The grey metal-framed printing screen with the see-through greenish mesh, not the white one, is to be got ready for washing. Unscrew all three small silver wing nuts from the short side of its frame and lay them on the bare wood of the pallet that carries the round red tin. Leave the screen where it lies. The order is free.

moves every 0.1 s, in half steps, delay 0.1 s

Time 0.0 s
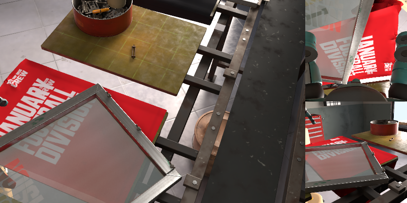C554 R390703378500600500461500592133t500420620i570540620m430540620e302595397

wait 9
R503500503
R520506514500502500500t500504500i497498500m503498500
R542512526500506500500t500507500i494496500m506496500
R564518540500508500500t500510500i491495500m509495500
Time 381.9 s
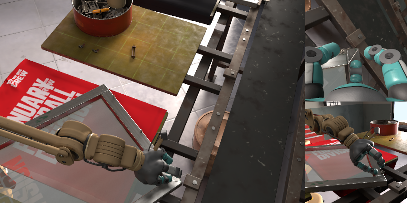C554 R524732355578563499507490401037t500458620i524514620m484509622e377679380

R504512493503520506500
R501518499500508503500
R499514501
R499508501
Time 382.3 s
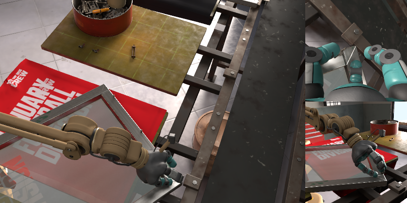C554 R525735353573567489493492401037t500458620i524514620m484509622e379683381

R497504500500488500500
R497502500500472500500m501499500
R497500500500464500500m502499499
R497500500501464501500m503499499
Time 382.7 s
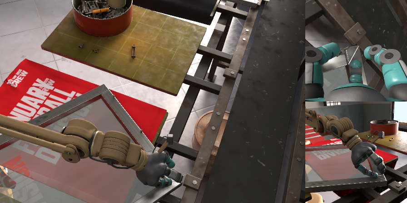C554 R524736354574567498505492400036t500458620i524514620m486508622e379684378

R497498500500476500500m501500500
R497498497501490499500m498501501
Rt500501499
hold
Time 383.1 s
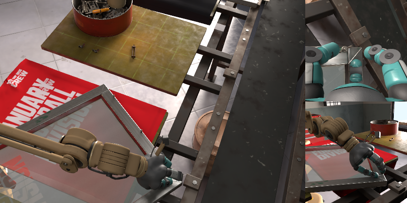C554 R524736354574567509519492402036t500458620i524514620m486508622e379686376

R500500500t500508500m498501501
Rt500506503m497502502
Rt500505502m495503502
Rm494503503
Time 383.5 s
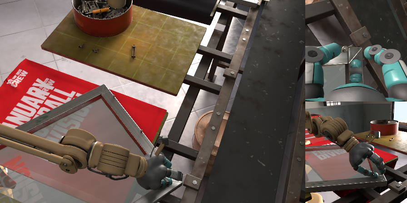C554 R524736354574567509519492402034t500461621i524514620m486508622e379686376

Rm495503502
Rm494503503
Rm496502502
Rm496502501
hold
Rm496502501
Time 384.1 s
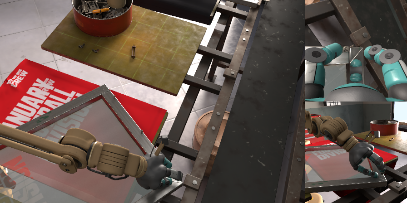C554 R524736354574567509519492402034t500462622i524514620m485508622e379686376

Rm496503502
hold
Rm498501502
Rt500494500m496502501
Rt500491499m496502501
Rt500493498m496502501
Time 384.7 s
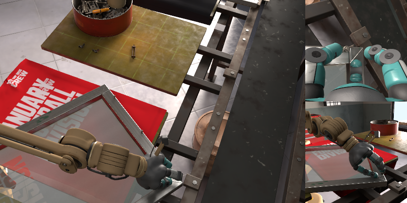C554 R524736354574567509519492402035t500460622i524514620m486508622e379686376

Rt500494499m496502501
Rt500499500
Rt500501501
Rm496502501
hold
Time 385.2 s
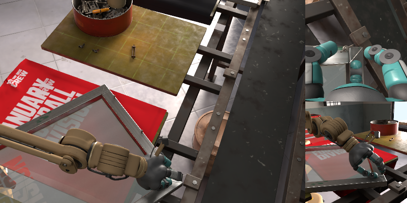C554 R524736354574567509519492402039t500455621i524514620m485509621e379686376

hold
Rm496502501
hold
Rm496502501
Rm496502501
Rm493504501
R500498500m493504501
R500496500m493504501
R501498499m492504501
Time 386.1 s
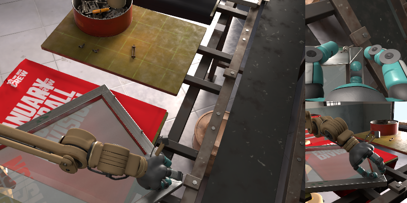C554 R524736354574567509519492402041t500455621i524514620m483510619e379686376

R503500497m490506503
R501504496m490506504
R501508496m492505505
Rm496503504
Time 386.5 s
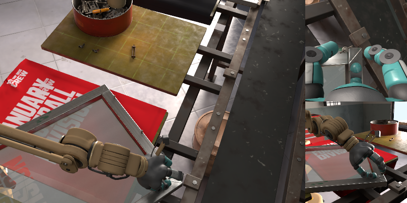C554 R524736354574567509519492402042t500455621i524514620m480511619e380687376

Rm498501503
hold
Rm496503503
Rt500510498m493504504
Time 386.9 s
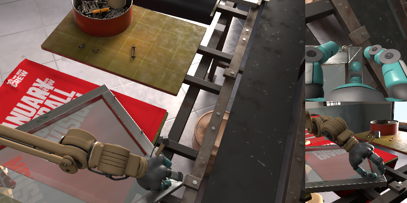C554 R524736353574567509519492402041t500455621i524514620m483510620e380687376

Rt500512503m491505505
Rm489506504
Rt500511502
Rt500511501m492505502
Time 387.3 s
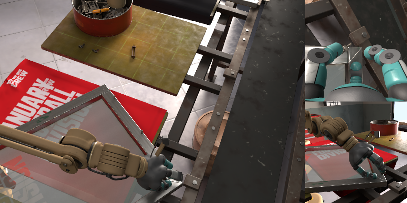C554 R524736353574567509519492402035t500465624i524514620m481511621e380687376

R503506500500500500500t500511500m492504501
Rt500511500m493504501
Rt500511498m492505501
Rt500517495m491505503
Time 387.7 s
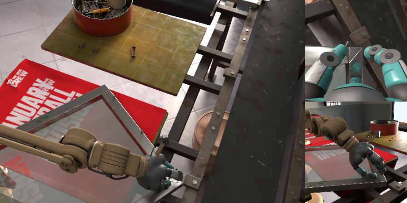C554 R524736354573567509520492402030t500474626i524514620m481511619e380687376

Rt500527486m491505504
Rt500529482m494504504
Rt500521487m497502503
Rt500506494m499501502
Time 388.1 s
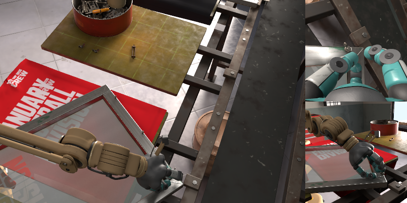C554 R524736353573567509519492402012t500500612i524514620m481511619e380687376

Rt500497502m496502502
Rt500498503m493504500
R503504500t500490508
Rt500489503m493504500
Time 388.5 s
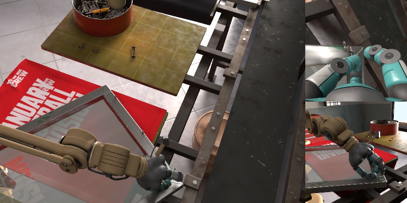C554 R524736353573567509519491402013t500497615i524514620m483510617e380687376

R503504500t500490504m493504500
Rt500489503m491505505
Rt500489501m495503504
Rt500489501m500500503
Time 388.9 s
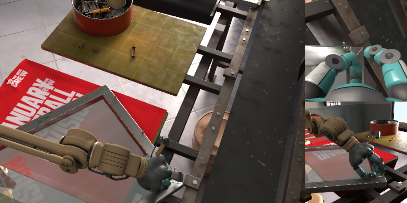C554 R524736353573567509519492402020t500488617i524514620m482511616e380687376

Rt500489500m504498501
Rt500489499m506497500
Rt500486501m505497500
R501502501t500483503m501499502
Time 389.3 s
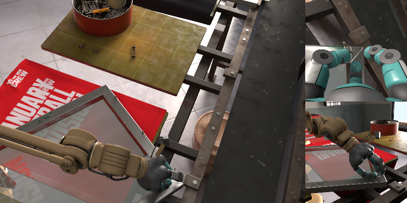C554 R524737353573567509519492402025t500474617i524514620m487508616e380688376

Rt500482503m496503504
Rm493504505
R500490500m488507506
R500478500
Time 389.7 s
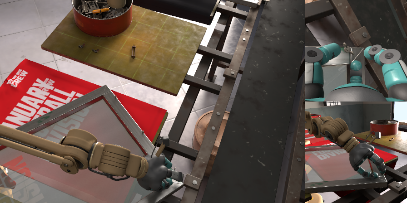C554 R524736353574567509519492402039t500458620i524514620m483510620e380687376

R501476499500510500500m490506503
R503484497503524500500m499501501
R504492496503532500500m504498499
R506498494501536499500m506496499
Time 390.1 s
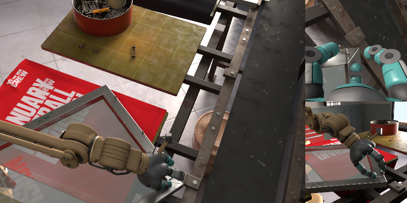C554 R525733353574567500505493400044t500456620i524514620m477514623e380685378

R506500494500536500500m506497499
R504500496500536500500
R506502494501536499500
R506504494501536499500
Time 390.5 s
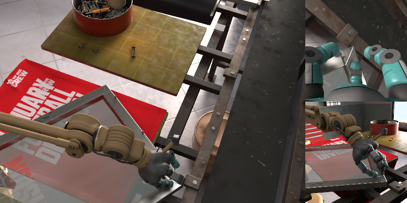C554 R526733351572567481480495402041t500456620i524514620m482511622e381686382

R503510497500526500500
R500518497
R499516499
R500510500
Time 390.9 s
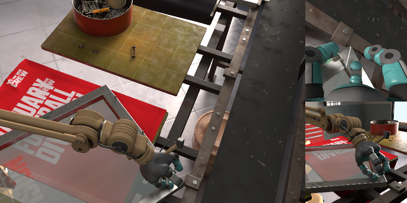C554 R527736351569567473468495405040t500456620i524514620m483510622e382690384

R499504501500488500500
R497502503500474500500
R496502501500464500500m498501501
R496502501500460500500m497502502
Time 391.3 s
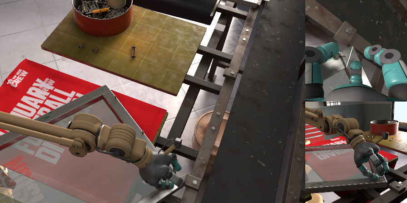C554 R526736351572567484483495402038t500456620i524514620m484509621e381687381

R496500501500460500500m495503503
R497500500500460500500m493504504
R496500499500460500500m491505504
R494502500500460500500t500502500m490506504
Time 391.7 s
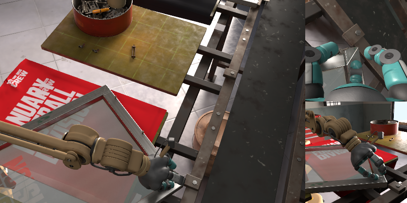C554 R526736352574567504511494401039t500456620i524514620m484509622e381690377

R496502499501472499500m489506504
R499502499503486500500t500503500m490506503
Rt500503499m491505503
Rt500502499m490505503
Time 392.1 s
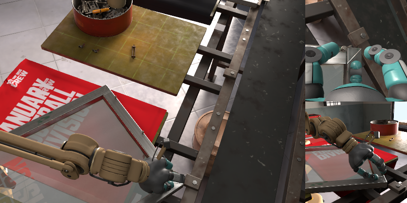C554 R525736352573567514524495403039t500457620i524514620m483510621e381694374

R499502499500500500500t500505499
Rt500512503
Rt500510504m492505504
Rm495503503
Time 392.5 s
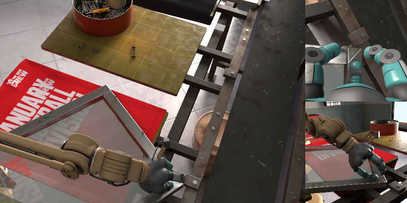C554 R525736352573567514524495403037t500461621i524514620m482511622e381693374

Rm499501502
Rm500500501
Rm500500501
Rm499501501
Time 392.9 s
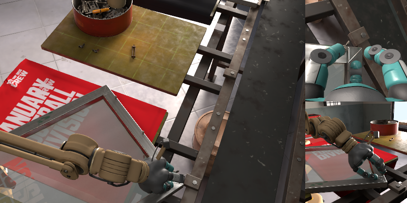C554 R525736352573567514524495403032t500466624i524514620m484509622e381693374

Rm497502502
R501502499m495503502
Rm493504502
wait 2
Rt500488499m492505502
Rt500489497m491505503
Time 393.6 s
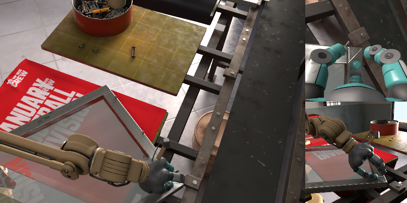C554 R525736352573567514524495403033t500465624i524514620m483510621e381693374

Rt500490496m491505504
Rt500486498m493504504
Rt500490501m497502503
Rt500494502m499501502
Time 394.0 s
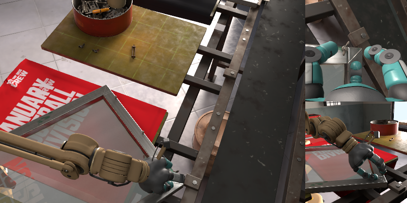C554 R525736352573567514524495403044t500450621i524514620m483510621e381693374

Rm499501502
Rm497502502
Rm495503503
Rm493504503
Rm491505503
Rm493504502
hold
R501496499m492504502
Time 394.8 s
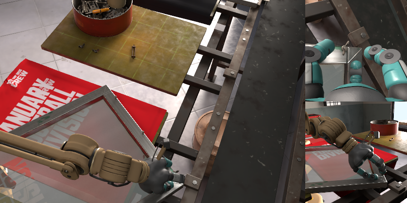C554 R525736352573567514524495403044t500449623i524514620m484509621e381693374

R503490500m491505503
R509492508
R517496519m495503503
R519500524m501500501
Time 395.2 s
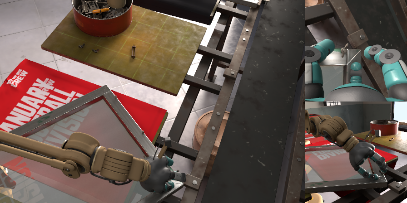C554 R527734353573567514524495403049t500449623i524514620m478513623e382699375

R512502517
Re503508506
Re499494499
Re499496504
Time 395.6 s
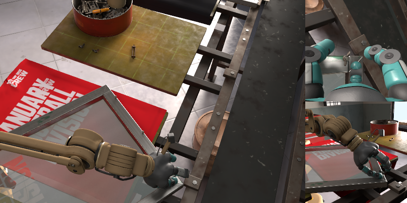C554 R528734355573567514524495403047t500449623i524514620m480512623e384705375

Rt500503499
Rt500504499
Rt500516497m493504501e499480501
Rt500519499e499480501
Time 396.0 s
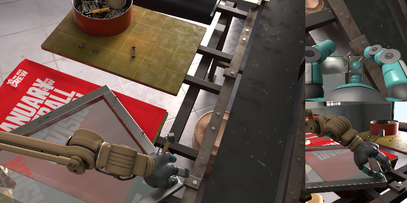C554 R528735356573567514524495403044t500454621i524514620m480512623e384704375

Rt500518499e499490501
Rt500515499m493504500e499502501
Rm493504500e499502501
R499500501e499500501
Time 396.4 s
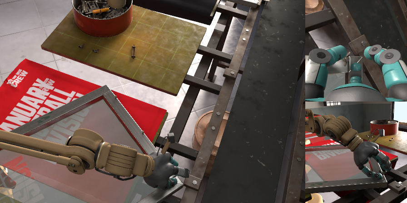C554 R528734356573567514524495403033t500473620i524514620m477513622e383703375

Rm493504500
Rm493504500
Rm493504500
Rm495503499
Rm498501499
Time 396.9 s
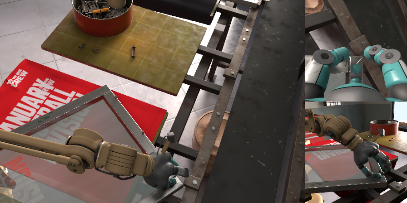C554 R528734356573567514524495403033t500476620i524514620m475514619e383703376

Rm500500499
Rm501499501
R500500500m504498501
R497494500m507496500
R496488501499500499500
R499490504494494492500m502499501
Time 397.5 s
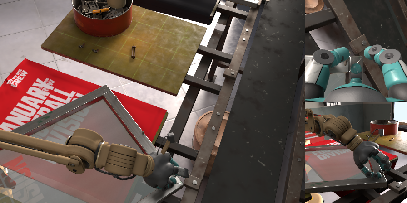C554 R528734356573567514524495403030t500476620i524514620m479512619e383701376

R504498507490486487500m498501501
R509502508487482485500m496502501
R509502508486480483500m496502500
R502502510487480485500
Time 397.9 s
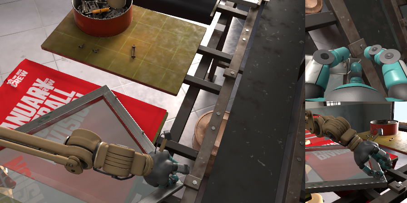C554 R529733357577561517532485407029t500476620i524514620m480512620e382694376

R496504507488482489500
R493504507488482489500
R493502507490482490500
R493500510494488494500
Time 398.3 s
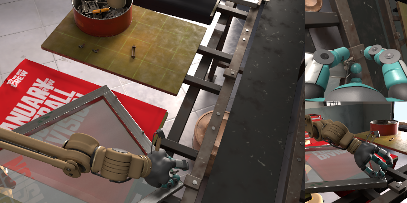C554 R529734359580556522543473414031t500476620i524514620m478513619e381690375

R495500514
R496500516
R496500516
R495500517m501499500
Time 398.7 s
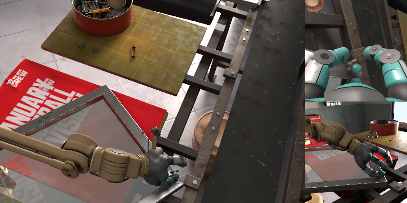C554 R528734361580555524545471416032t500476620i524514620m477513620e380688376

R495500517m502499500
R496500516
R497500514m502499500
hold
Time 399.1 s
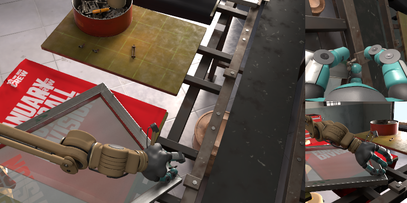C554 R527735365580555524545471416031t500476620i524514620m478513620e380685378

R499498504
R499500501501500499500
Rm500500499
Rm499501499
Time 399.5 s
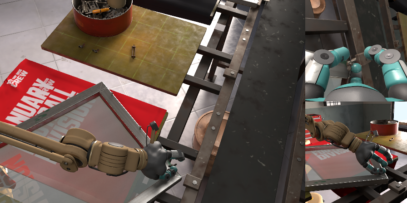C554 R526735366580554524545471416030t500476620i524514620m478513620e379684378

R499500499500498500500m498501499
R493500493497492500500m498501499
R488500486497484500500m498501500
R484500482499480499500
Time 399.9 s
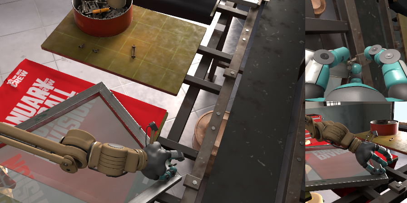C554 R526735365579555527549470418031t500476620i524514620m477513619e379685376

R486502483499480499500m500500501
R490502490499486499500m501499501
R496504496
R500506500
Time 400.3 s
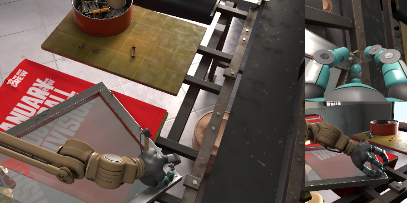C554 R523735362576554535557469424032t500476620i524514620m476514619e379687374

R501506501m502499500
hold
R500504503m500500501
Rm497501502
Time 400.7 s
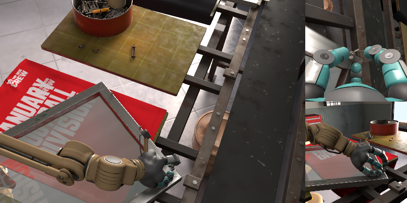C554 R523736362576554535557469424029t500476620i524514620m480512619e379688373

Rm495503502
Rt500506500m493504502
Rt500511499m491505502
Rt500511499
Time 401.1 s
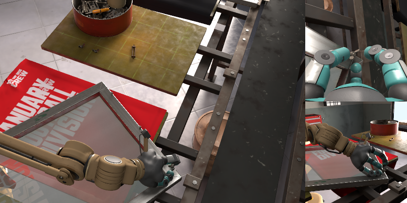C554 R523736362576554535558468425028t500478620i524514620m479512619e379688373

Rt500511498m491505502
Rt500511497m491505502
Rt500510496m491505503
Rt500511494
